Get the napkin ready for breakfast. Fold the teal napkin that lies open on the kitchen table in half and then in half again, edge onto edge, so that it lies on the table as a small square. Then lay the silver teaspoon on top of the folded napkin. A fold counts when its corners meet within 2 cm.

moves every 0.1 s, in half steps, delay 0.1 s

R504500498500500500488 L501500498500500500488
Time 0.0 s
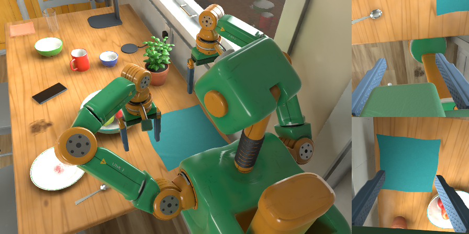C547 R523651422501600500408500460080e563607394 L478665376500600500592500540080e451616335

R504510508504508498500 L506508502502502501500
R505526522508520494484 L511520509503506500481
R506542534513534490500e492518519 L517532517503510500500
R508552541516542490489e492522522 L519540521504512501488
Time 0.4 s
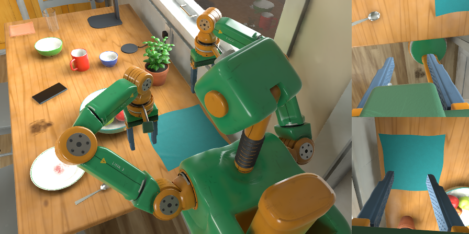C547 R524655425504600503405505469052e562608394 L480668378500600501593499537053e451617336

R512556542518546489500e489522519 L522544524506512502500
R517556535519548487492e486524517 L523544522507512501492
R518556528520550486500e484524515 L523544522506514500500
R520554522520550486495e481528516 L522544521506514500495
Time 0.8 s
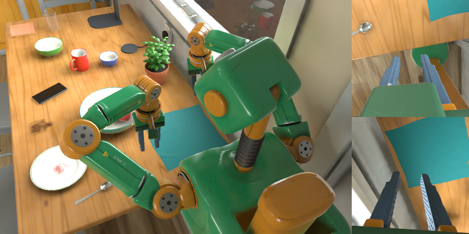C547 R526667433516598512401516504033e560613398 L484678383499600505596500529033e452618341

R521554518520548486500e483532517 L520544522507514501500
R525554514519548487500e486532517 L522542524507512501500
R528552508520548488500e484530515 L522540524506512500500
R530552505522548487500e482532511 L522540524506512500500
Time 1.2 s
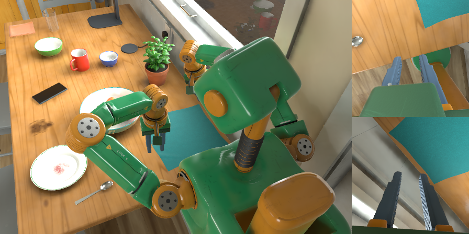C547 R530679437532593517412523541028e557619402 L488687388499600508598499519028e453620347

R531552500520548486500e480538512 L522540524508514499500
R532550496519550487497e483542514 L520538522508514499497
R535550493519550487500e486544514 L520540522507512501500
R536552491519548487500 L520540522506512500500
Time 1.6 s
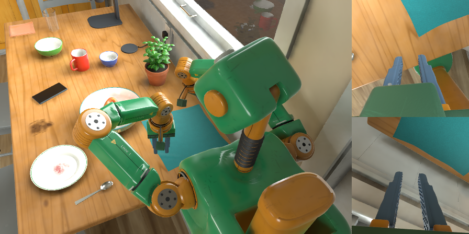C547 R536690437548586516435522573025e553626404 L492696393500599512600499510025e455623353

R539556491519548487500 L520542522506512500500
R542558488519548487500e491554513 L520546522507514501500
R544562485519548487500e500560516 L522550524507514501500
R550564482519548487500e503560515 L522552524507512501500
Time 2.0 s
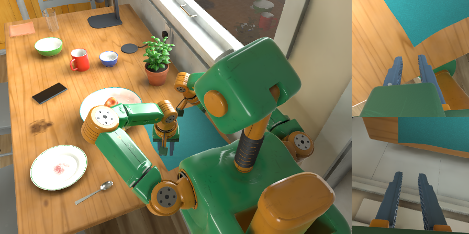C547 R545702435561579508467516593025e551636407 L496705399501599516600499500025e457628359

R552566479519548487500e509556511 L520554522507512501500
R552564476518544489500e512556510 L519554521507512501500e507520516
R546558476515536492500e515550510 L517550517506510500500e515532523
R538546480511528493500 L512540513504508501500e512530520
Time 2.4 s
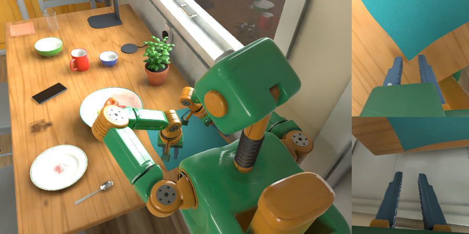C547 R555716431569572496501504600025e553648410 L500717404502598519600500492025e461633366

R524528484507518495500 L506524508e508518512
R511512491 L503510503
hold
hold
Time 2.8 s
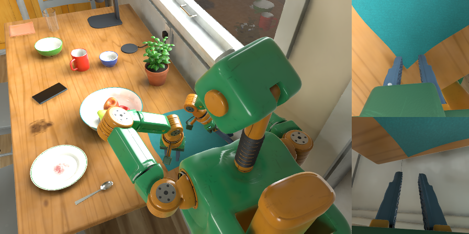C547 R559721429570571491512500599025e555653411 L501721405502598521599500489025e463637369

L500500497
L500500497500502500500
hold
R501498496
L501500498
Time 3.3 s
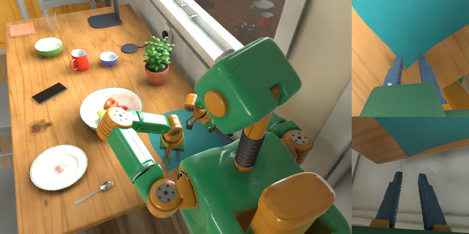C547 R559721429570571492512500599025e555653411 L501721405502598521599500488025e463637369

hold
R503500497
hold
R500504497 L498504499
R490520499 L497522500
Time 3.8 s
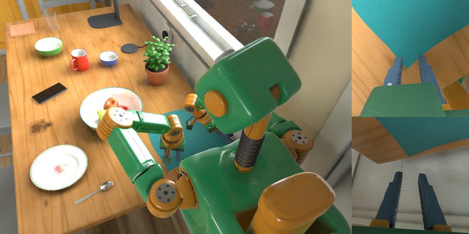C547 R559721429570571492512500599025e555653411 L501721405502598521599500488025e463637369

R483536501 L497540500
R486538501 L497542500
R493532499 L498534499
R500522497 L501522498
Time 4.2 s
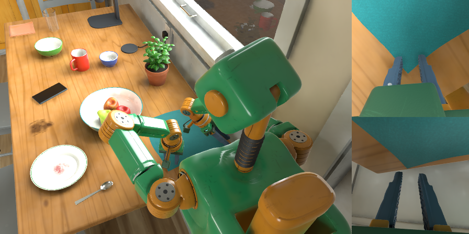C547 R557727429570570491512501599025e550660407 L500728406502598520599500488025e464642370

R503512497 L503512497
hold
hold
hold
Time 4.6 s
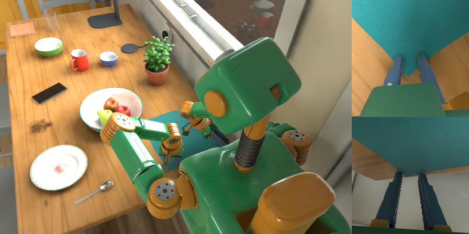C547 R556731429570571491512500599025e549664405 L501731406503598521599500488025e464644370

R501502498 L501504498
R503506497 L501508498
hold
hold
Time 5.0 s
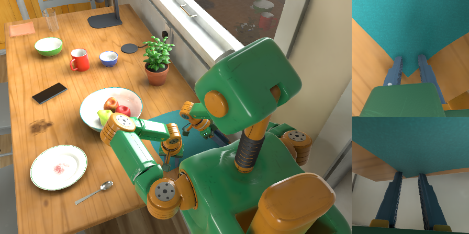C547 R557731429570571492512500599025e548665404 L501731406503598521599500488025e464644371

hold
R501506498
R501508498
hold
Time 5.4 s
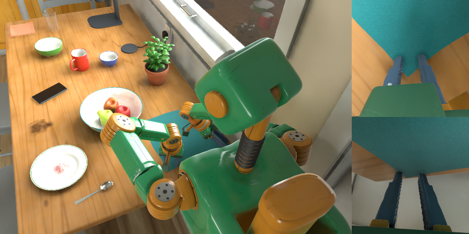C547 R556731429571570492512500599025e548666404 L501731406503598521599500488025e464644371

hold
R501506498499500502492 L501506498500500500492
R502506501499500502490 L503506500500500500490
R500506503502500501492 L502506501499500502492
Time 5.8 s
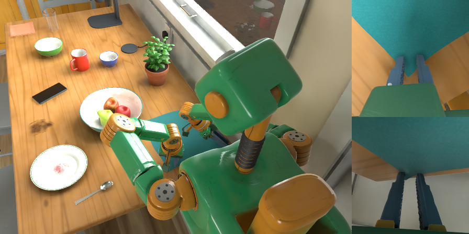C547 R556731429571570491512500599016e547666403 L501731406503598521599500488015e464644371

R500504503502500501492 L502506501499500502492
L503506503
R502504504499500502497e498508490 L504506501500500500497
Re496510489
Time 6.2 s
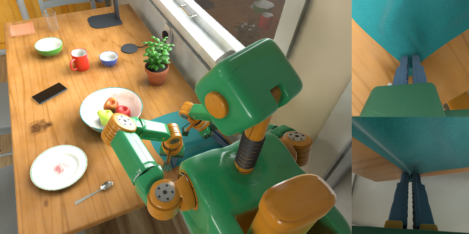C547 R556731429570571491512500599002e546667402 L501731406503598521599500488002e465644371

L503506500
hold
L503504500
R504502501
hold
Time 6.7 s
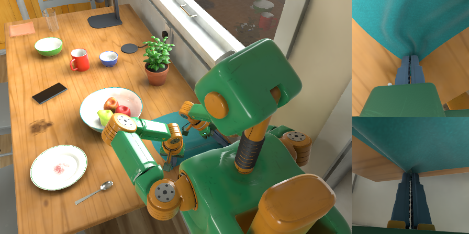C547 R556731430570571491512501599002e546669401 L502731406503598521599500488002e465645371

hold
R503502500
hold
R503498503e509486511 L501500498
R500484506502498504500e526460535 L500484500
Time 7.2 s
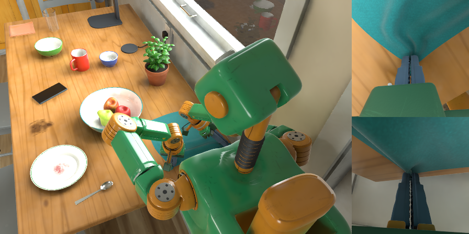C547 R556731430570571491512501599002e546668401 L502731406503598521599500488002e465645371

R496462507504496508500e541434548 L498462499
R490434505507494514500 L497436497500498500500
R492416501507494516500 L495420493501496498500
R491406498505492515500 L495410490501496498500
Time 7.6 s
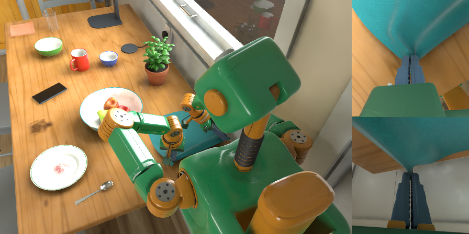C547 R554722432565576497508498600002e553655410 L501721407503598521599499489001e464639369

R490402497505490512500 L495404488500494500500
R490402494506488508500e522424495 L495404485500492500500
R489404491508486506500e516428487 L496404480501490498500
R490404487507484504500 L498406475501490498500
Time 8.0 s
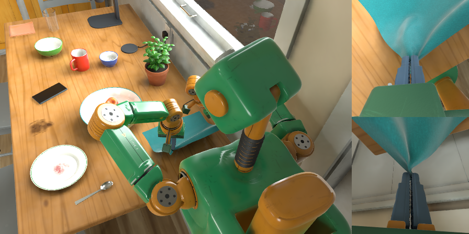C547 R551701432557582506500493600002e562637412 L500701404502597523600499494001e460628362

R493404481507482501500 L500406469500490500500
R497408476508482499500 L505408463498488499500e501454462
R499412473508482499500e507434464 L511412457498486499500
R500416469508480496500e503434456 L516416450498486499500
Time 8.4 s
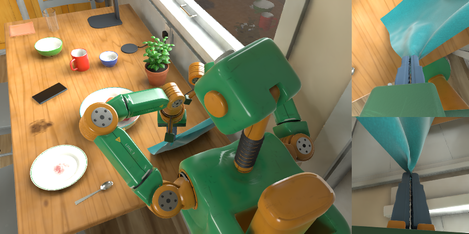C547 R549682428553583519487486598002e566623408 L500681397501597524600498502001e459619353

R500422469507480495500e503442453 L517424446498486499500
R488446487505482497500e491462464 L501446464497486500500
R471474509503486500500e477486481 L485476490496488502500
R459516536503490505500 L466518524496492502500
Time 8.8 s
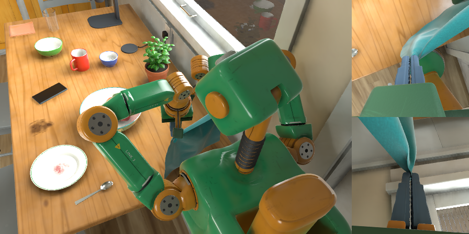C547 R547668424551581530473482595002e567611399 L501668389499597524599498512001e460611346

R455550553505492510500 L457552547499496502500
R455566559507492511500 L453566555500498503500
R455568556507492514500 L455568553505498504500
R455566553508492515500 L456568552
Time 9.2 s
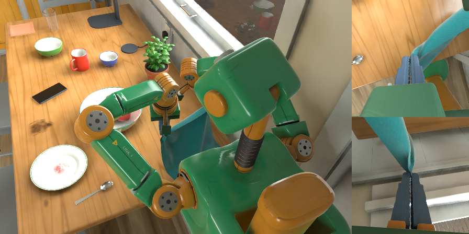C547 R538678435546582533470479593002e560617402 L492678399497598522599499515001e458617350

R455566553510492516500 L456568552505498504500
R455566556508490515500 L455566553505498504500
R455568559508490515500 L453568555507500504500e498536524
R455566556508492515500 L455566553
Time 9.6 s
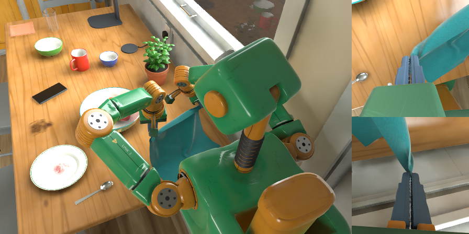C547 R528693447536585539468472590002e554627405 L482693410496597524599500516001e455625355

R456564552510492516500e475570508 L457562550506498502500
R465554544510492513500e479562503 L464554543505498504500
R475542536508494509500e480554493 L472542534
R486522520505496507500 L484522518
